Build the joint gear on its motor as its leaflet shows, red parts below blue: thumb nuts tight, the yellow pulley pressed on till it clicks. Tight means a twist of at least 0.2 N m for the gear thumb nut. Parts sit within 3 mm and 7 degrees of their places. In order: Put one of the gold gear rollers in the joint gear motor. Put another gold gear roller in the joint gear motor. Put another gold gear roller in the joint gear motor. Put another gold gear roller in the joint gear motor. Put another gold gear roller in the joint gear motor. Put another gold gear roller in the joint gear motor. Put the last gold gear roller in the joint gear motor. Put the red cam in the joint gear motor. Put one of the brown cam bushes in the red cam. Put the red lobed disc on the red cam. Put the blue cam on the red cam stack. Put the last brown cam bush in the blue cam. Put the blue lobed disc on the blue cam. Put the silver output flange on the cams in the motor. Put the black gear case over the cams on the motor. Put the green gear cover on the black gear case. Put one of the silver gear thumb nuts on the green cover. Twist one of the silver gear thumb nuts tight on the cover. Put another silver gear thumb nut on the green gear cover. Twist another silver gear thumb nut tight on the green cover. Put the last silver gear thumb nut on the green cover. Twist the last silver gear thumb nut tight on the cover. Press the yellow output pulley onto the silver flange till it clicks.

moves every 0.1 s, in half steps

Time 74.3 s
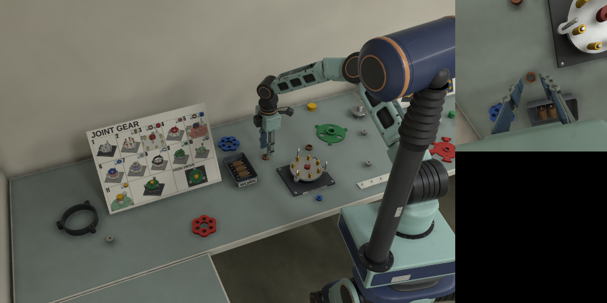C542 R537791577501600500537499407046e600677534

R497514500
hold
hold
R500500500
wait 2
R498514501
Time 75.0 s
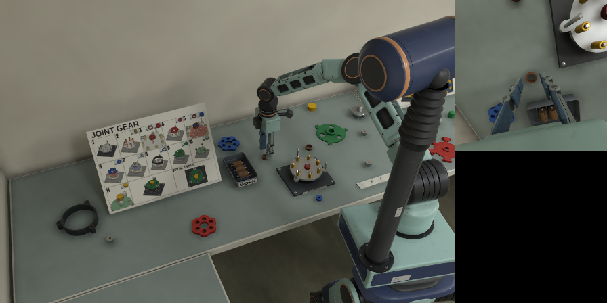C542 R536792577500600500537500407046e599677534

R497526500
R497528500
R497520500
hold
R500502500
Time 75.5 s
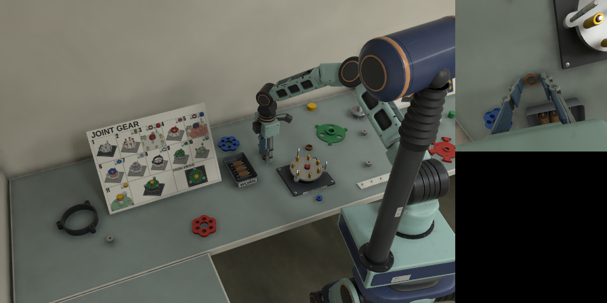C542 R536798577500600500537500407046e598681535

hold
hold
R500500500500500500472
R500500500
hold
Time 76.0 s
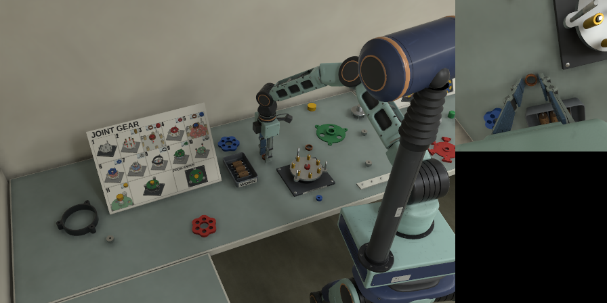C542 R536798577500600500537500407032e598681535

hold
hold
hold
R500496500
R500480500
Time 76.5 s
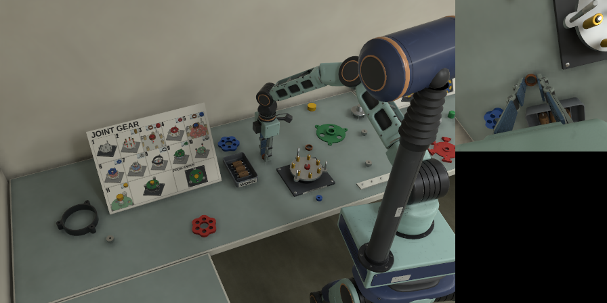C542 R536797577500600500537500407029e598681535

R502456499
R511426491
R524408482498502501500e539434482
R547412466e556422474
R568430450499502498500e564418465
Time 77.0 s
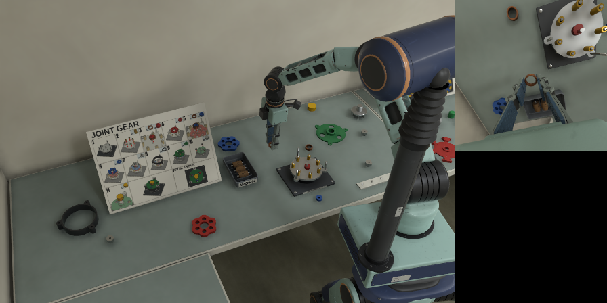C542 R543777571499600501536501407029e606666530

R585452437499504498500e568418457
R591470432497504500500
R591484432497504500500
R585494437
R568514447496504498500
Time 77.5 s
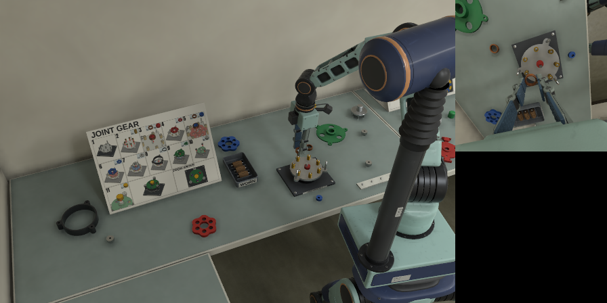C542 R566771554499600501533501406029e623646517

R553532461
R530534480
R511526491
R502514499
hold
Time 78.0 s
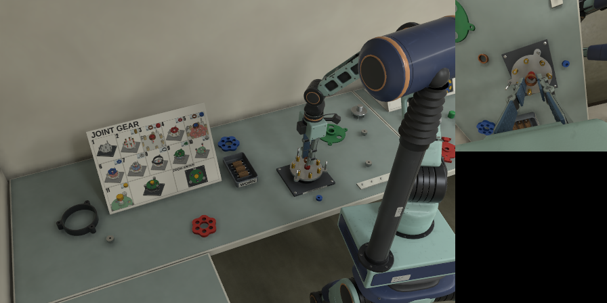C542 R572777550500600499532499405029e625645517

R500500500
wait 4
R500506497
R500512497
R500518497
R500520500
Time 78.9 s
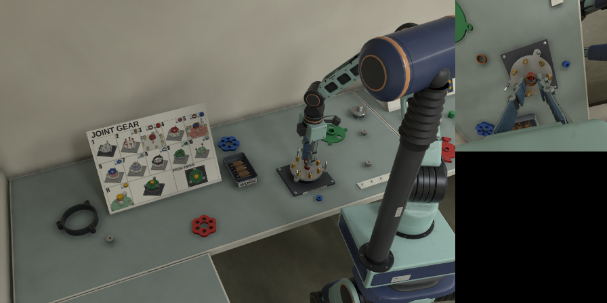C542 R572780549500600499532499405029e624646518

R500520500
R500520500
R500520500
R500518500
R500512500
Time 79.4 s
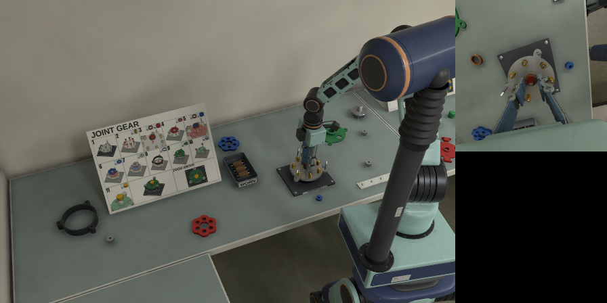C542 R572785549500600499532499405029e622649521

hold
hold
R500500500500500500514
R500500500500500500509
hold
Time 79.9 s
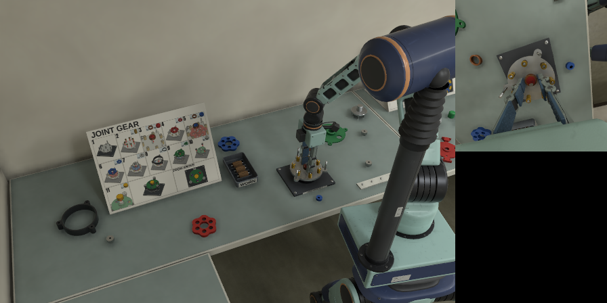C542 R572786549500600500532500405038e622649521

hold
R500488500
R500466500
R491442495500502500500
R471422482500506500500
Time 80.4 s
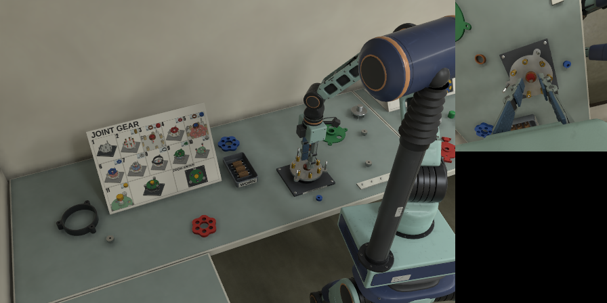C542 R571778549500600500531500405038e624645517

R443430466500512500500e483468462
R414456450500518500500e457484477
R396484441500522500500
R392500439500524500500
R394506438498524501500
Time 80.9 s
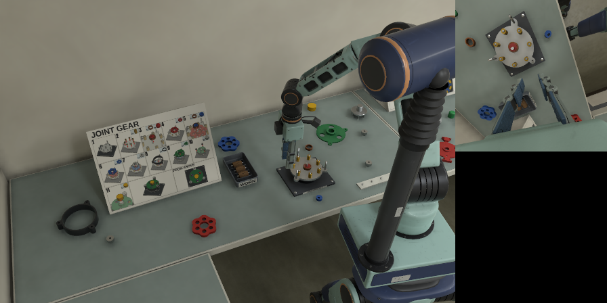C542 R549768536500600501515500401038e611641511

R392506439498524501500
R392504439500522500500
R394504438501522502500
R394506438500524503500
R394506438500524503500
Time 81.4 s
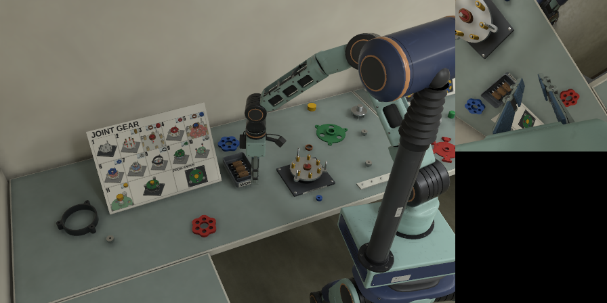C542 R520770519501600500493500400038e589647507

R395506440501522502500e425534482
R394504438501522502500
R394506438500522503500
R395508440500522503500
R400524443500522503500
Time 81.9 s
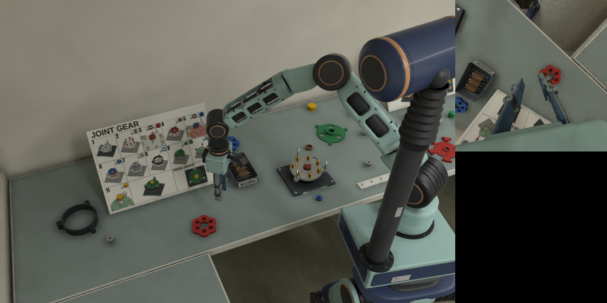C542 R491772503501600500472500404038e568658500

R412552449501520502500
R435574462501514502500
R464580480500508503500
R484568492
R494548499
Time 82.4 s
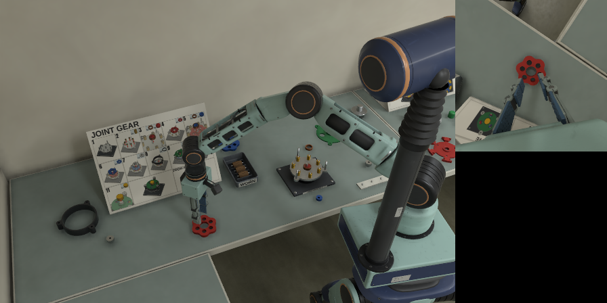C542 R477789494501600500461500408038e552675495

R498526501
hold
hold
hold
hold
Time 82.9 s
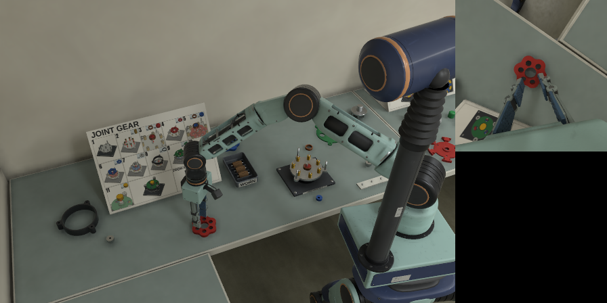C542 R476792494500600500461500408038e552676495

hold
R500502500500500500540
R500506500500500500540
R500508500500500500540
R500506500500500500540
R497506500500500500540
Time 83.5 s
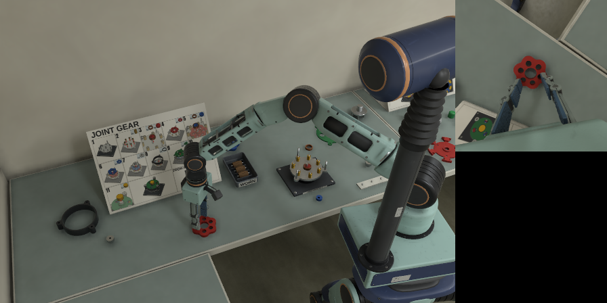C542 R476794494500600500461500408056e551677495

R497508500500500500540
R500512500500500500539
R502516499
R500520500
R500518500
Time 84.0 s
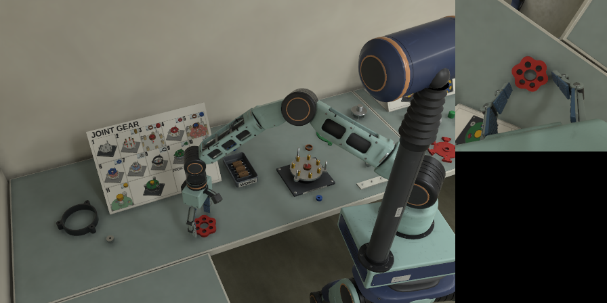C542 R476798494500600500461500408101e550679495

R500510500
R500504500
hold
hold
R502500499500500500468
hold
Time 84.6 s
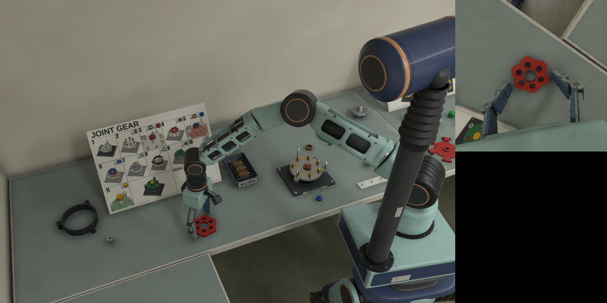C542 R476799494500600500461500408099e550680495

R500500500
hold
hold
hold
R501496502
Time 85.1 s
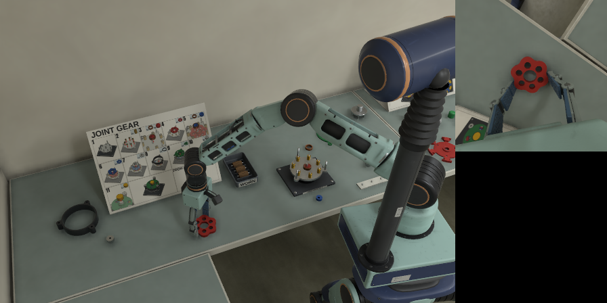C542 R476799494500600500461500408081e550680495

R501476502
R504450502
R520422513500498500500e533446513
R542410525500496500500e550432522
R559426538499494498500
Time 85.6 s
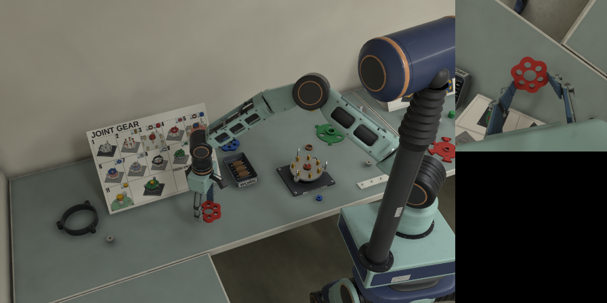C542 R482782498499600500463500407081e557668497

R565458538500494497500
R552482531500494497500
R533492520
R515498509
hold
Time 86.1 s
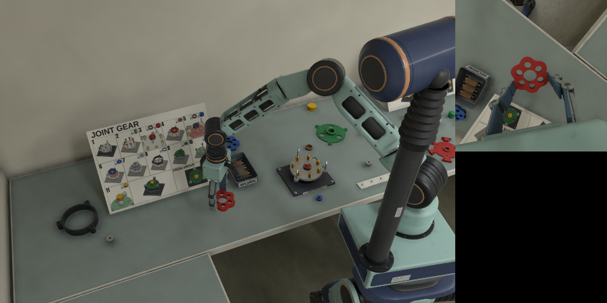C542 R492778504500600500466500406081e566660501

R501500502
hold
R504500502
R520498513500498500500
R542494525500496500500
R570490542500492500500
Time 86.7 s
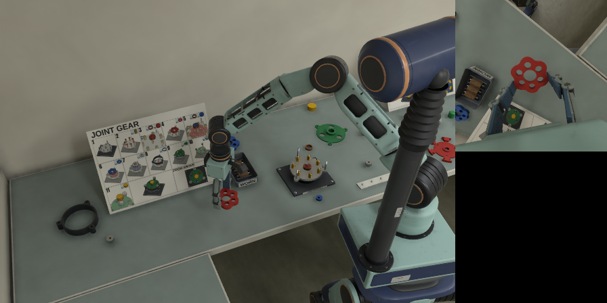C542 R497778506500600501467501405081e569658502

R591490556499490498500
R605488563499490498500
R609488565499490498500e580464529
R609488565499490498500e582468525
R606488565499490498500e577474518
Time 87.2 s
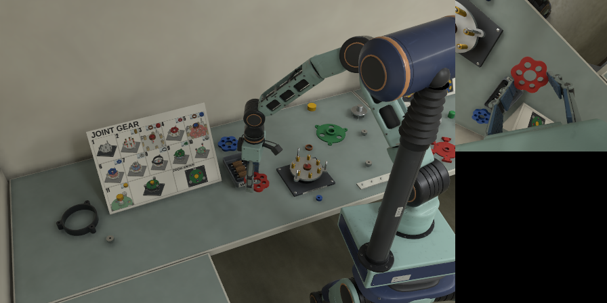C542 R524775523499600500477500403081e590647509

R607488564500490497500e578476513
R609488565500490497500
R610490567500490497500
R609490565499490498500
R601492561499490498500
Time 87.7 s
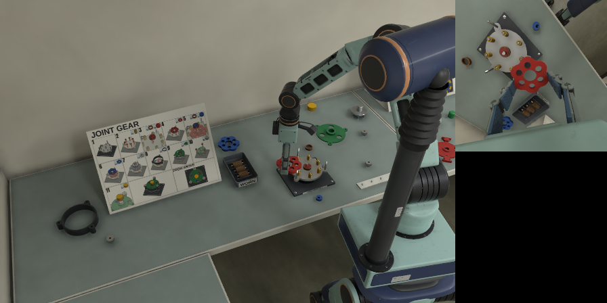C542 R553772541500600500486500401081e611642512

R590500554500492497500
R567516541502494499500
R542532525502496499500
R520536513
R505530504
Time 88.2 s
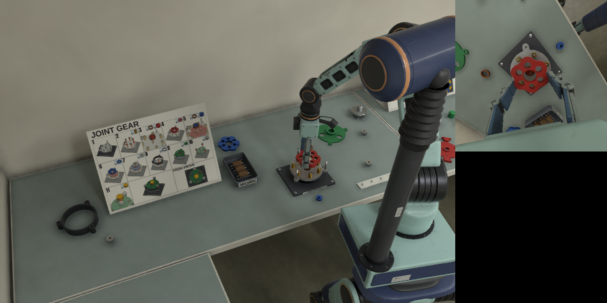C542 R569777550500600500492500400081e620644515

R500514500
hold
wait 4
R500500500
hold
hold
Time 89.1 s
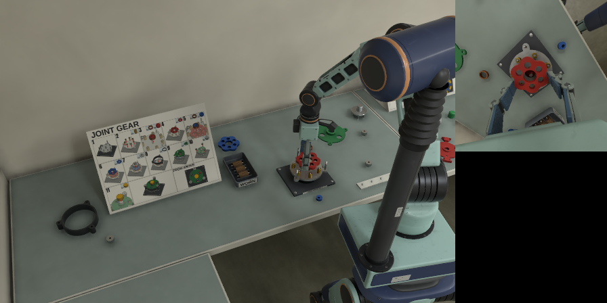C542 R569779550500600500491500400081e619645516

R500506500
R500514500
R500518500
R500514500
R502508499
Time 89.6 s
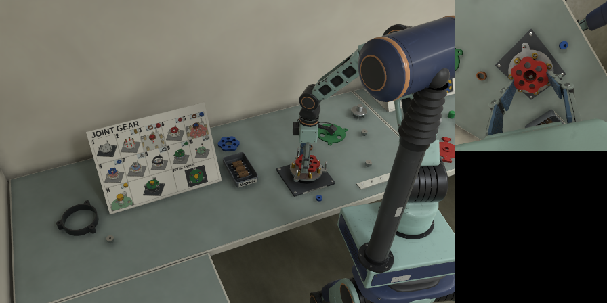C542 R569782550500600500491500400081e618646518

hold
R500500500
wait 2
R500510500
R500518500
R500520500
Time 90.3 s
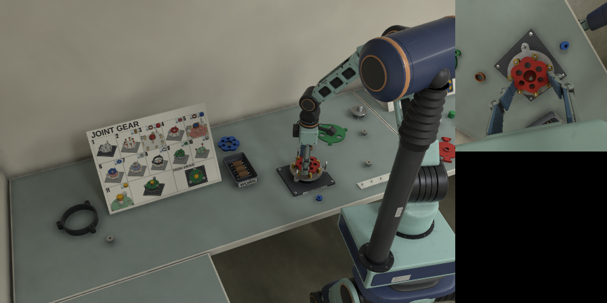C542 R569785550500600500492500400081e617648519

R500516500
hold
R500502500
hold
hold
R500502500500500500514
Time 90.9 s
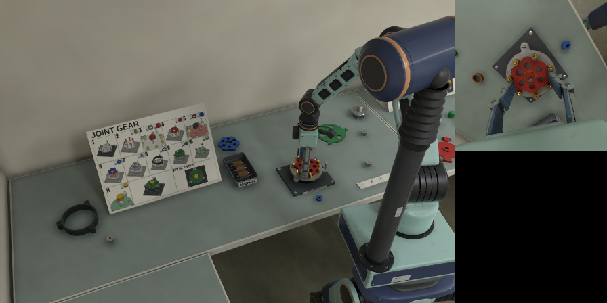C542 R569787550500600500491500400081e616649520

R500502500500500500510
hold
hold
R500486500
R500462500
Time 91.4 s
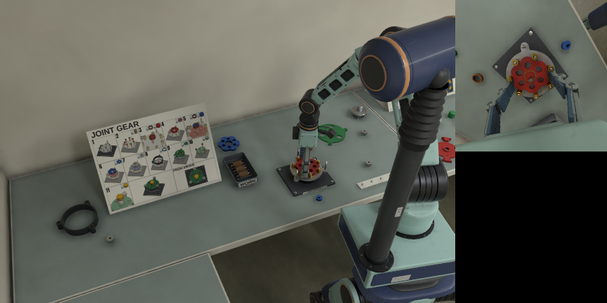C542 R569786550500600500491500400091e617648519

R502442496500504500500
R504432492500512500500e523462462
R508446478500534500500e515462458
R515474463500560500500
R519496453498578501500
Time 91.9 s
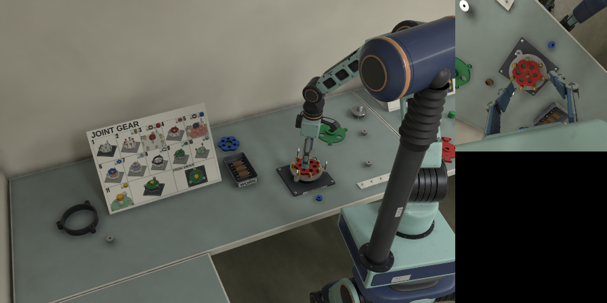C542 R571772546500600501467501406091e620639509

R521506448498584501500
R521510448498584501500
R521510448500584500500
R521510448500584500500
R519510450498582501500
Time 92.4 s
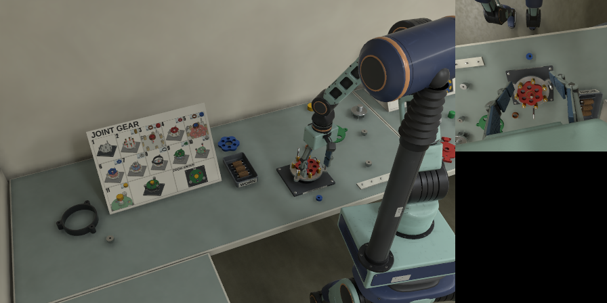C542 R577775532500600501409500458091e614632498

R519518453498578501500
R517530454500574500500
R511546466500554500500
R505566484500526500500
R503568498
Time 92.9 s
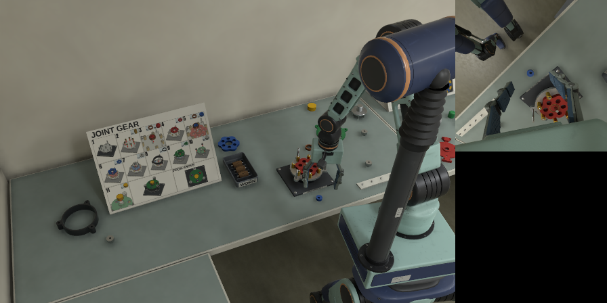C542 R580785522500600501401500512091e605634498

R500548500
R500526500
R500508500500500500500
hold
hold
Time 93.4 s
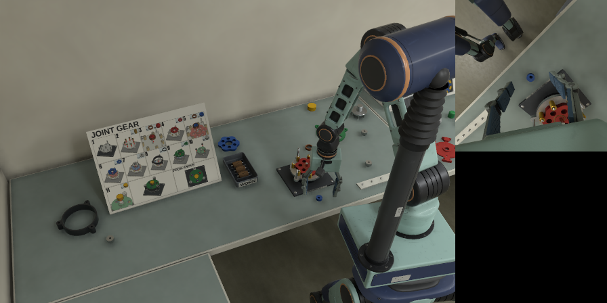C542 R580792522500600500401500512091e600638503

hold
hold
R500506500500510500460
R501510502500520500460
R501516502500524500460
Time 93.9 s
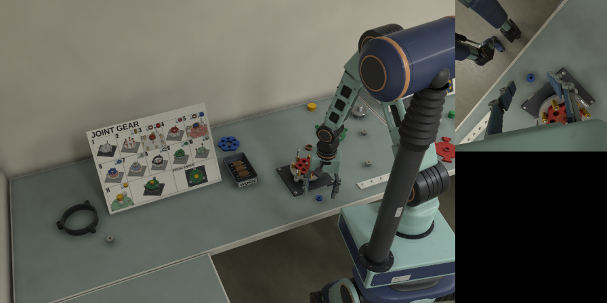C542 R581793522500600500402500522076e599639503

R503520500500522500460
R500520500500514500469
R500518500
hold
hold
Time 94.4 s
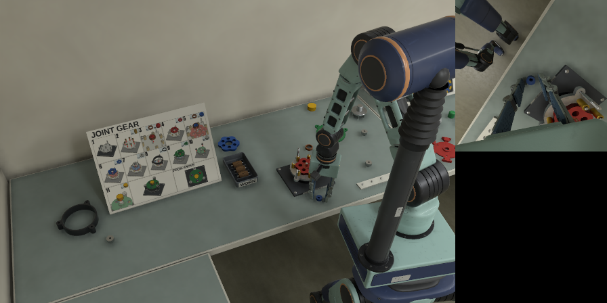C542 R581798522500600500405500530038e595642506

R500500500
hold
R500500500500500500472
hold
hold
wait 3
